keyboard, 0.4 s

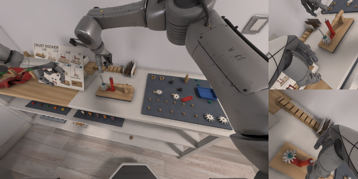R -176 331 481, -5 98 -17, 22 18 96, 28, tips 15 20 122, 17 82 124, 7 47 80, -11 43 71. L -401 328 376, 0 100 0, -63 0 -78, 30, tips 15 -28 135, 26 -74 136, 7 -74 135, -11 -44 71. Base. Head 0 46. Camera 532, 0 72 70, 100 0 0

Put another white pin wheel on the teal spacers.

R> d86 f6 s29 i1 q1 x1 L> x1
